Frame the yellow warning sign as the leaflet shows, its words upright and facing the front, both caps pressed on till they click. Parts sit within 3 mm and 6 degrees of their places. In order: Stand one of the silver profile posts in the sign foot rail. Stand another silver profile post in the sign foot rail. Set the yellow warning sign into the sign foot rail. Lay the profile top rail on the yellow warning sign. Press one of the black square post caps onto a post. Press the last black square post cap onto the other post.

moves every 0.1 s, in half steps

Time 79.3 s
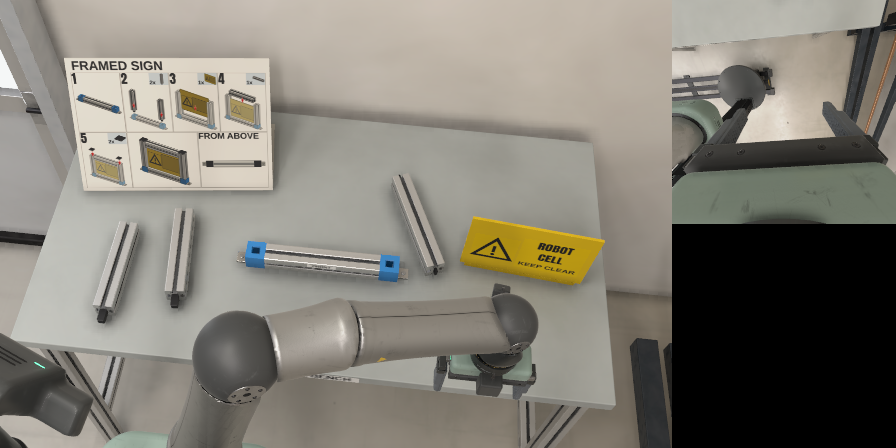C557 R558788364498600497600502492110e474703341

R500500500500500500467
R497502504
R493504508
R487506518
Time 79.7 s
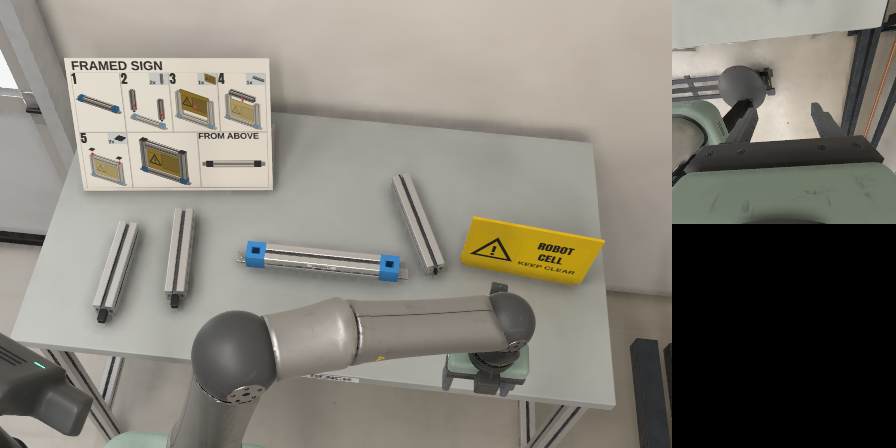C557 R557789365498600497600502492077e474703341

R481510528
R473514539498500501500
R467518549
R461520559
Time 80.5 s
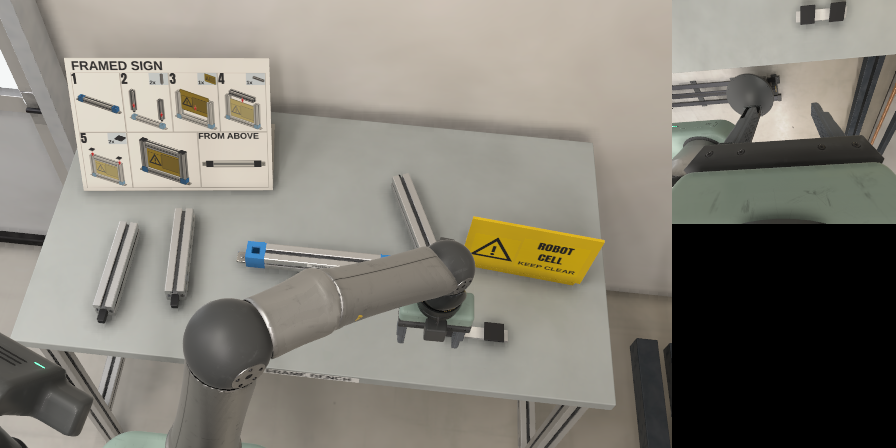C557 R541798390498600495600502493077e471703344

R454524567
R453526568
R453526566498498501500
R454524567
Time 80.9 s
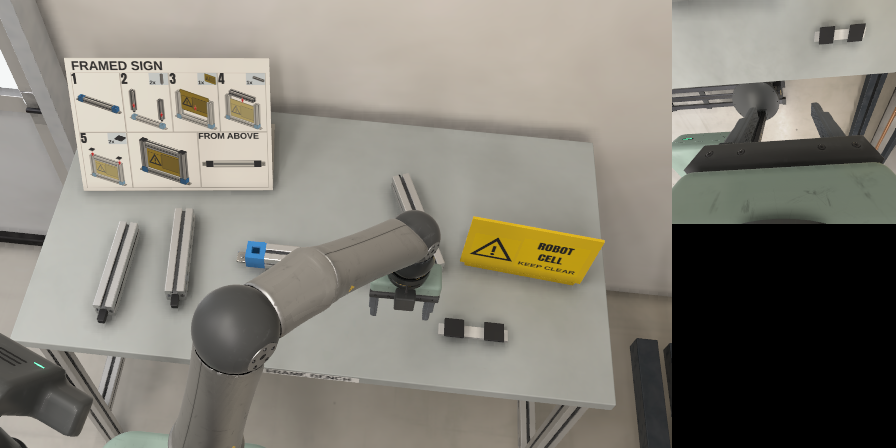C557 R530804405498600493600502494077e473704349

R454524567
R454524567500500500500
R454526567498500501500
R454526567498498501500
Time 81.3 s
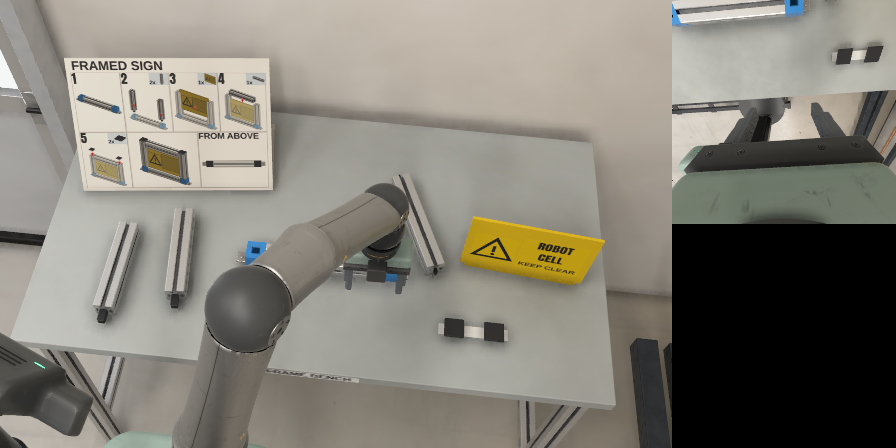C557 R520809420497600492600502494077e476706357

R457526568
R454526567
R454524567498500501500
R454524567
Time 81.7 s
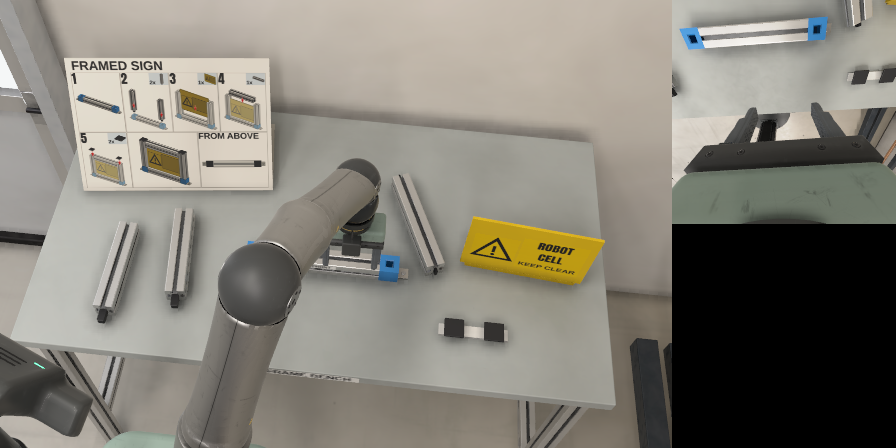C557 R510815435497599490600502495077e478710367

R454526567497498499500
R455524565
R458524561
R465520550e508522536
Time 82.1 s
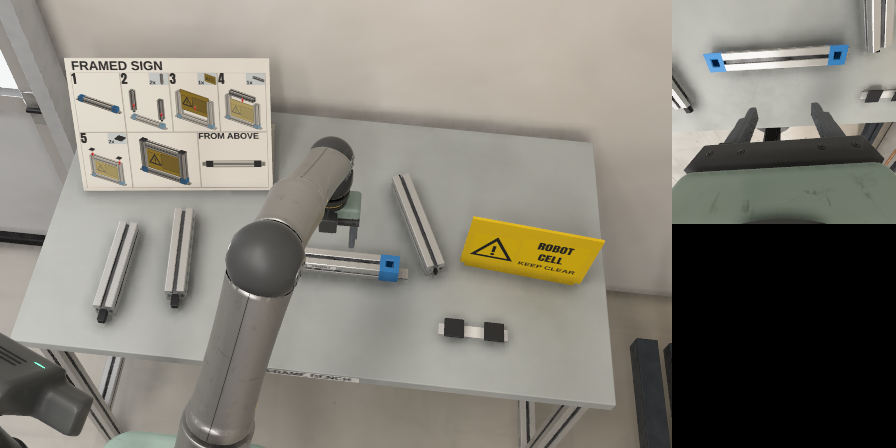C557 R500820449498599489600502496077e479715378

R471514540500500500500
R481510528
R487508518
R496504509
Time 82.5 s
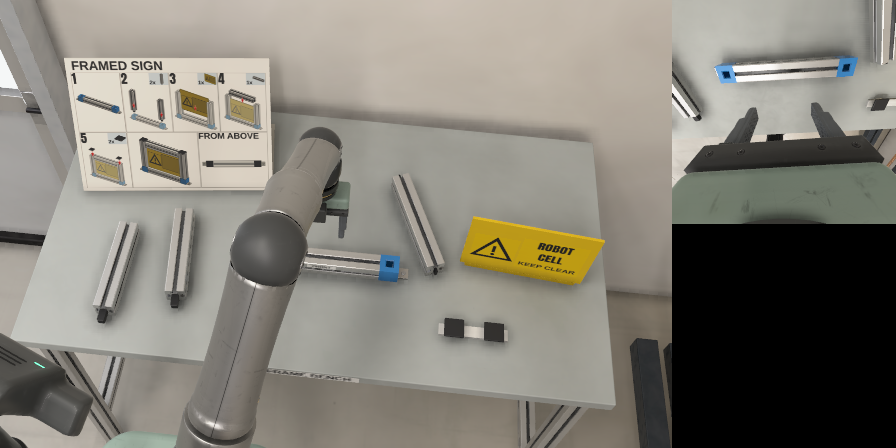C557 R496822455498599489600502496077e480719384

hold
hold
hold
R494500501498500501500
R487502505496498502500
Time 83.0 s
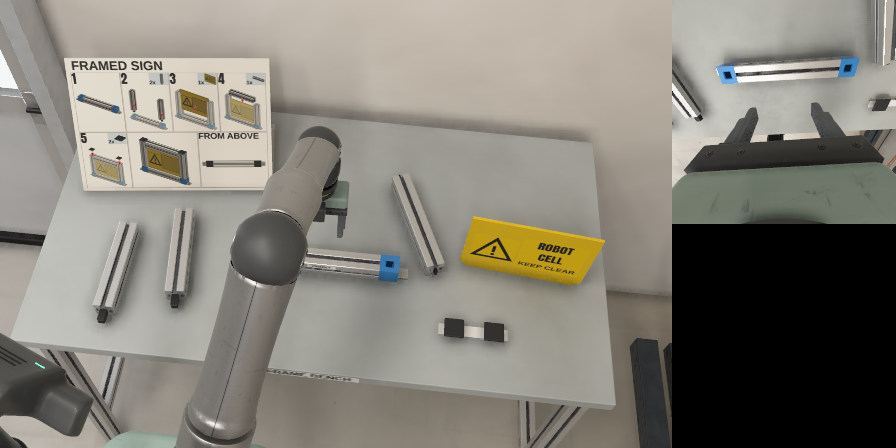C557 R495822456497599488600502496077e480719384

R475506509494498501500
R465510512493500499500
R452514516490498498500
R440516519487498500500
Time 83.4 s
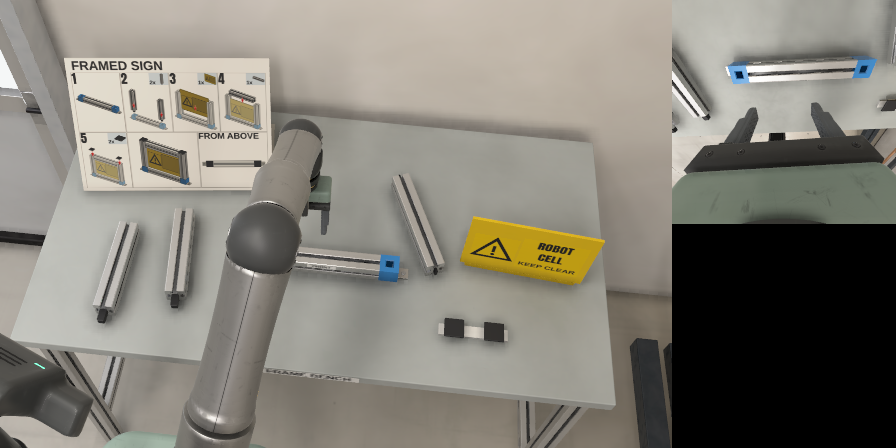C557 R486825459498598481600502497077e478722389

R431516523485498501500
R426518523482498500500
R425522524482498500500
R425522524483496502500
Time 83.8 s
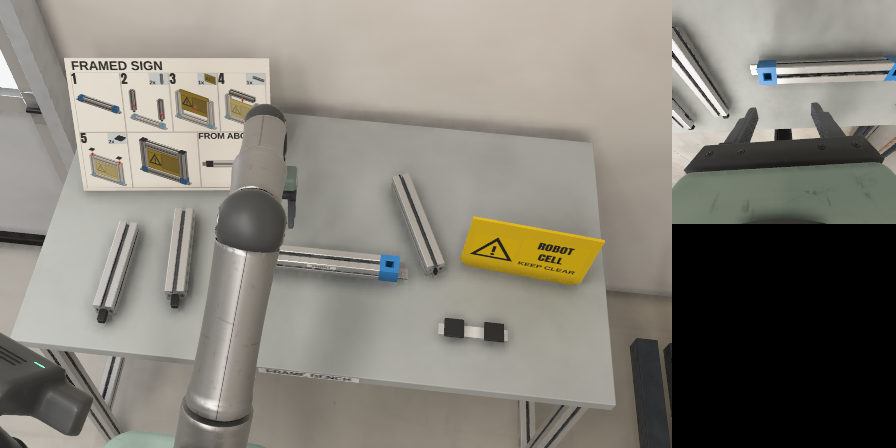C557 R470829464497595468600502498077e473729400

R425520524483496502500
R425520524484498500500
R424520523484498500500
R424518522482498500500
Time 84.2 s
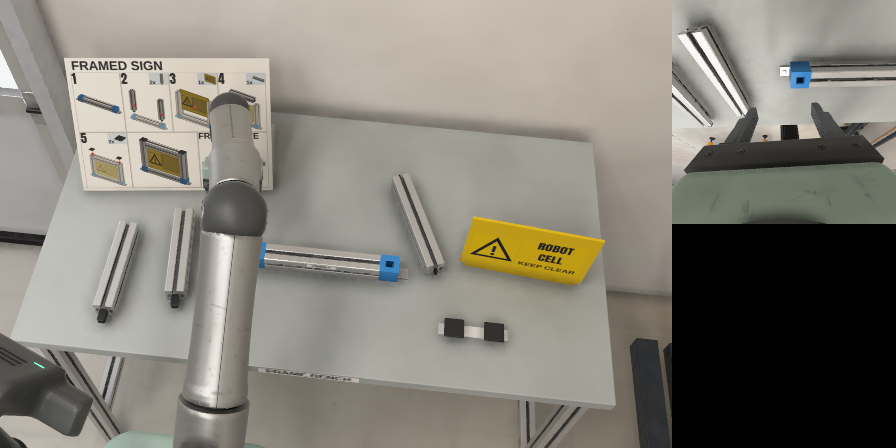C557 R453833469498590456600502500077e465741411

R423520525482498500500
R422520523483496502500
R424520523483496502500
R427522521485498501500
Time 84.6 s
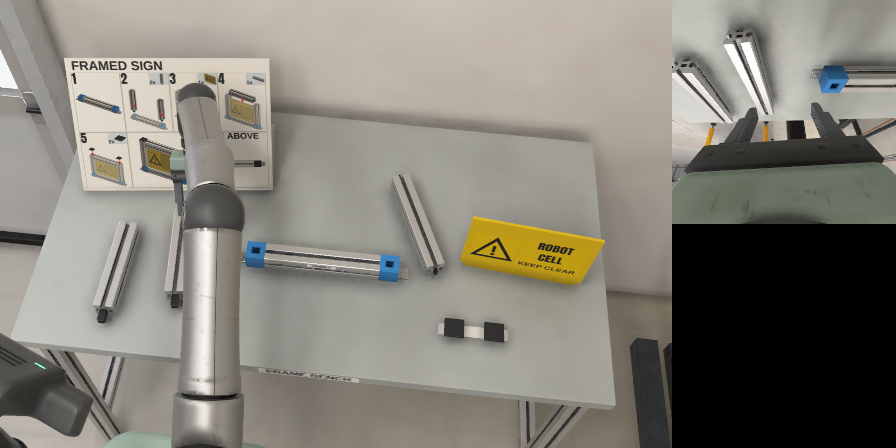C557 R436838475498583444600503502077e455757422

R437530509488498499500
R452534494493498499500
R467534486
R480530484
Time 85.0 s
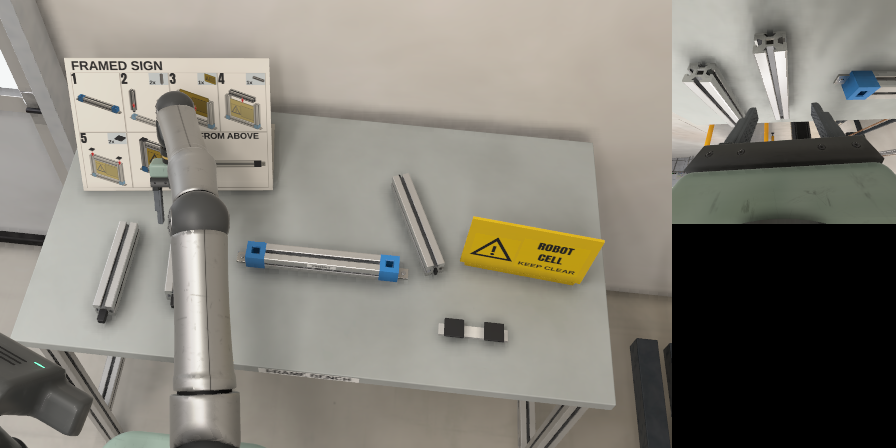C557 R426845474499580440600503503077e448767425

R486520487
R491514491
hold
hold
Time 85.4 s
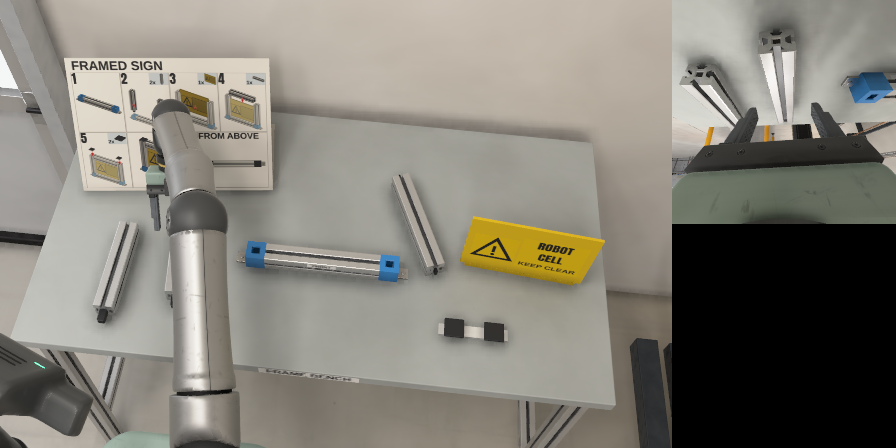C557 R424848472499580440600503503077e447767425

hold
R501504497
R500508496
R498514492
R499520485498502501500
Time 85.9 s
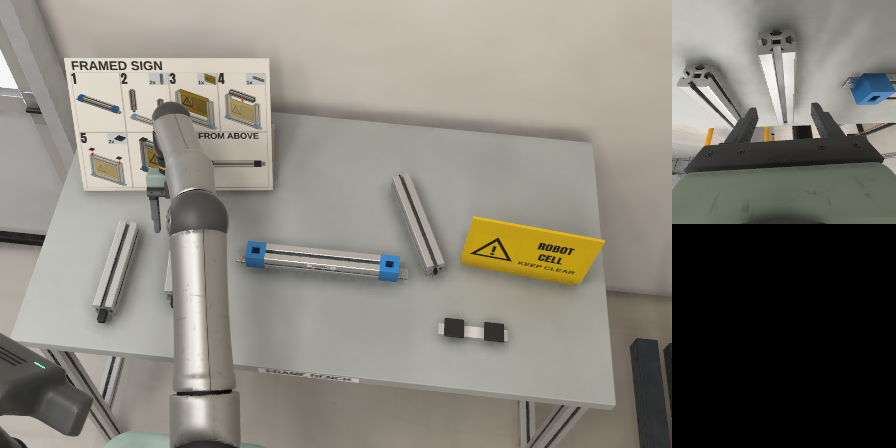C557 R424849471499580440600503503077e447766425

R498526479
R499534476
R498536474
R499534476
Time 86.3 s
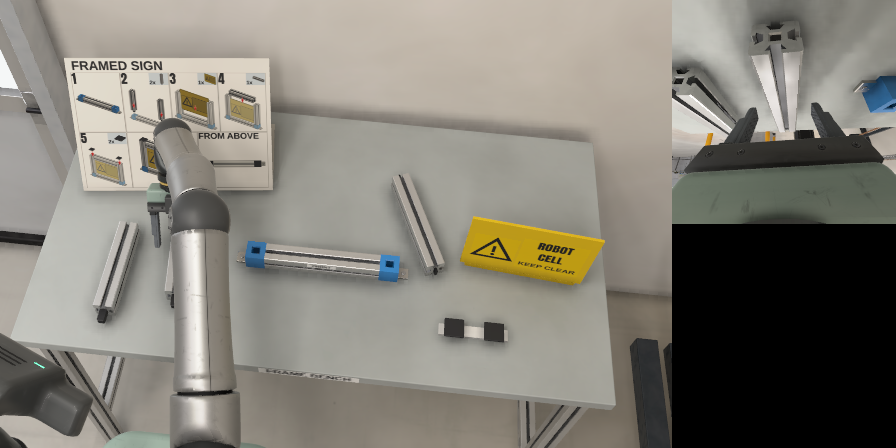C557 R424856466498580440600504502077e448765425

R499528480e509498500
R499524485500502500500e509500500
R499516489e504500500
R499510494
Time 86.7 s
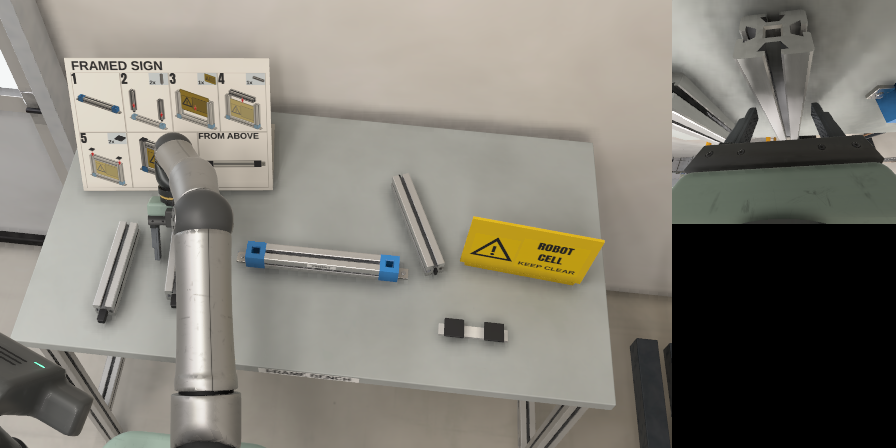C557 R423862462498580440600504501077e449765425

R501504497
hold
hold
R500500500500500500460
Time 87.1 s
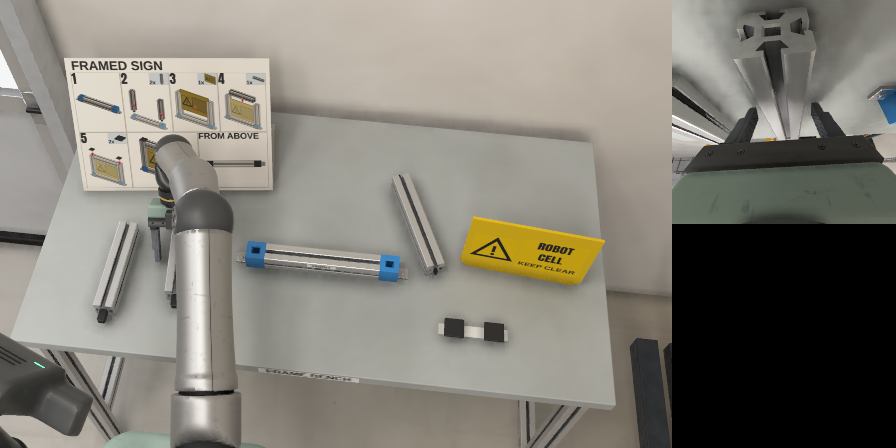C557 R424862462498580440600504501077e450765425

R500500500500500500460
R500500500500500500460
R500500500500500500460
hold
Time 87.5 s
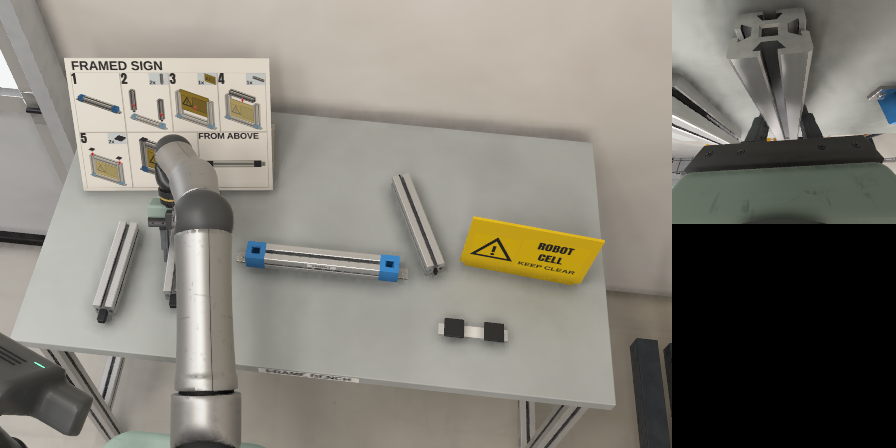C557 R424862462498580440600504501040e450765425

hold
R500492500502500499500
R500484500
R503470501504500500500
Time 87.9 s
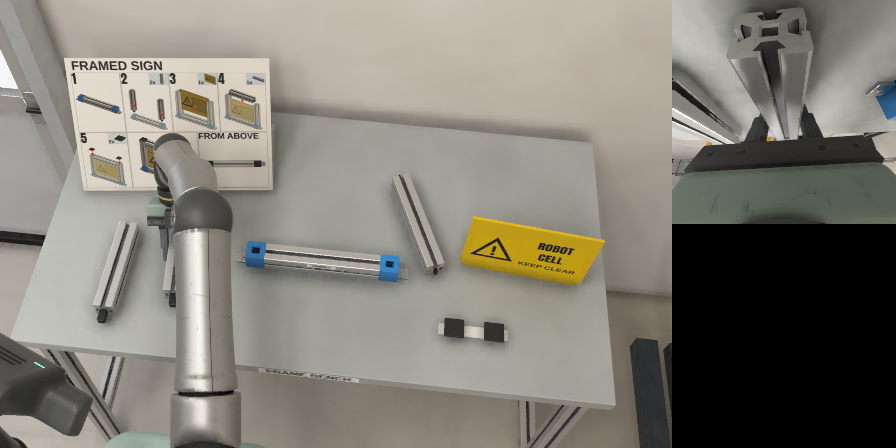C557 R424860462498581441600503501040e450764424

R505458502507500501500
R511446503512500501500
R518444504517500498500
R531452504521500498500
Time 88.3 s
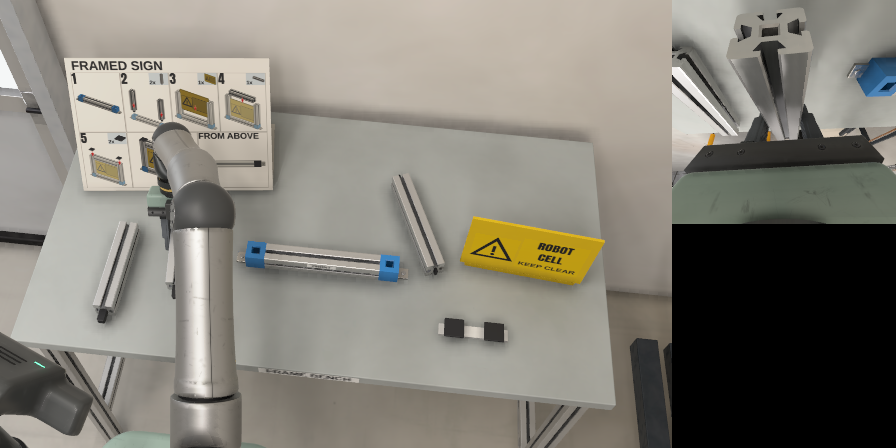C557 R427849462499587450600502501040e452752419

R542462503527502499500
R547466502530502500500
R547466502531502499500
R545466503531502499500
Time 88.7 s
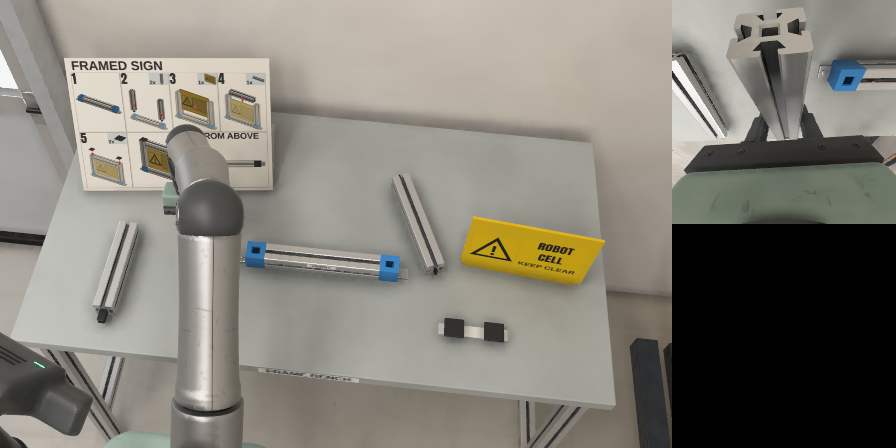C557 R437842463499596472600502500040e457735408

R547466502530502500500
R547466502529502498500
R547466502530502497500
R547464502531502499500
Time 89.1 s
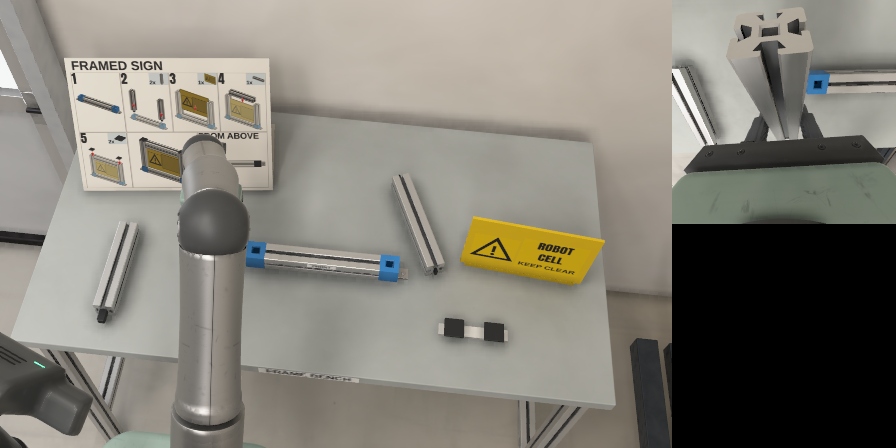C557 R448835463499600495600501499040e461723395

R548464501530502500500
R548464501530502500500
R547464502531502499500
R553468501529502498500
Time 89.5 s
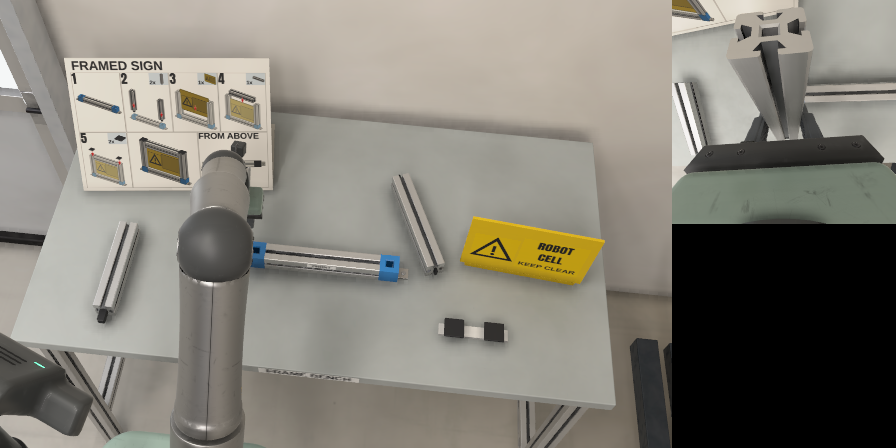C557 R459827463499598519600501498040e463714382

R561474499527502499500
R572480498527502499500
R580482496526502498500
R584486496523502497500
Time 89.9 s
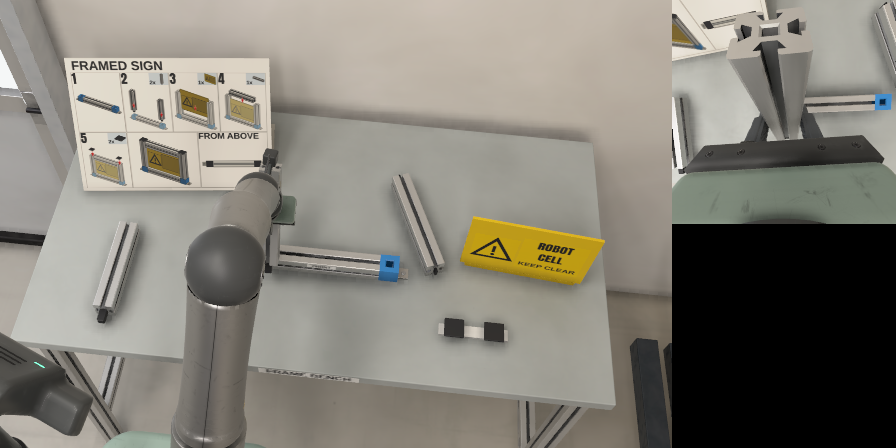C557 R475823463501592539600500497040e468710373

R586486495524502498500
R587488497524502499500
R588488496524500499500
R586490495524500498500
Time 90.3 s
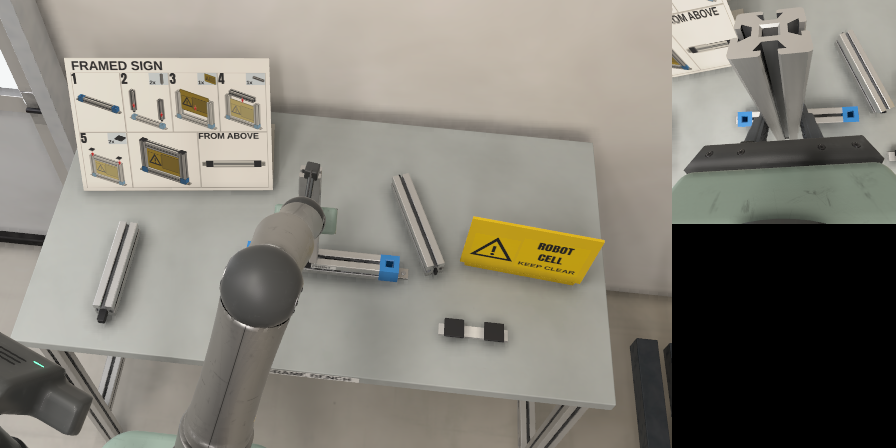C557 R495821462503584555600500496040e479710366

R587488492526502498500
R587486492526502498500
R588486492524502499500
R591486492524502499500
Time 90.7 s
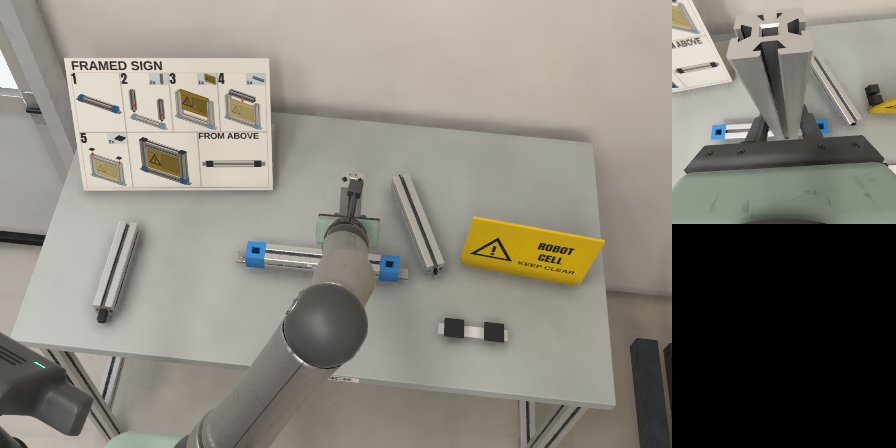C557 R514818460505572570600499494040e498714355

R588488494524502499500
R580496494522502499500
R567506494518502500500e566546463
R546518496
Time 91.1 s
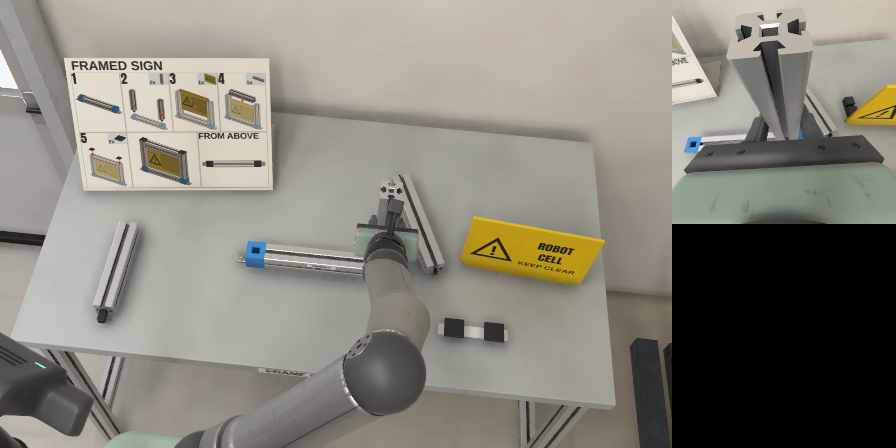C557 R530819459506561579600499493040e516724345

R528528497504500498500
R515526499
R506516499500500500500
R502508499
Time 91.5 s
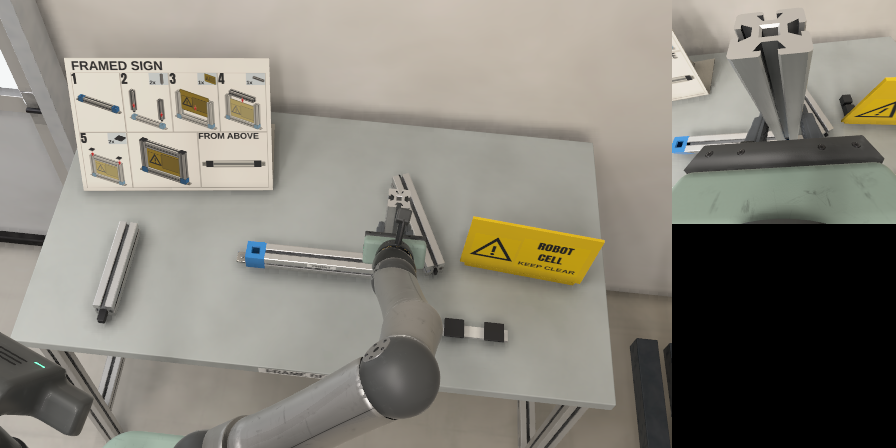C557 R533824459506560580600499493040e521729345

hold
R500498500
hold
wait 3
R500502500
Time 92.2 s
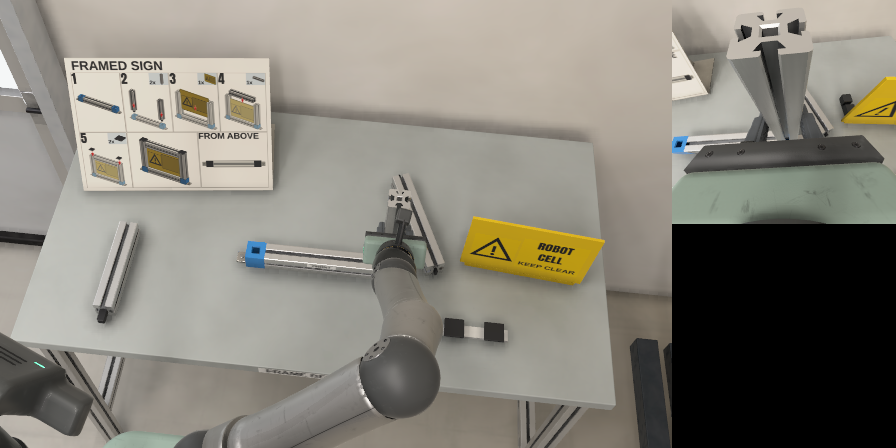C557 R533824459506560580600498493040e521729345

R500504500
R500506500
R502508499501500502500
R502510499
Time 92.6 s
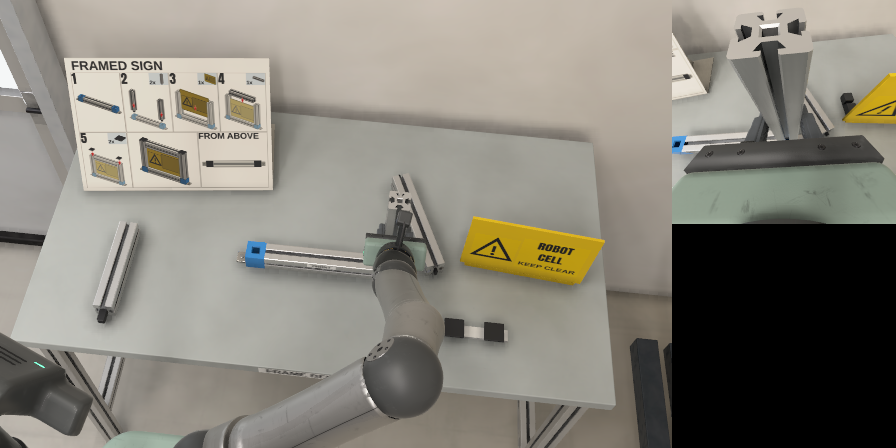C557 R534826459506560580600499493040e522730346

R500510500
R497508499
R499508498
R502510499
